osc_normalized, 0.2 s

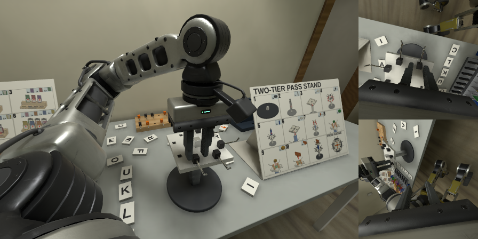R 304 -108 1012, -17 68 -71, 18 -68 -71, 36. L 286 218 946, 0 -1 -100, -91 42 0, 26. Base. Head 48 29. Camera 101 68 1156, 58 65 -49, 74 -67 0

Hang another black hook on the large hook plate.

[0.000, 0.000, 0.000, 0.000, 0.000, 0.000, 0.35, 0.158, 0.024, 0.114, -0.081, -0.043, 0.234, 0.53, 0.000, 0.000, 0.000, 0.000, 0.000]
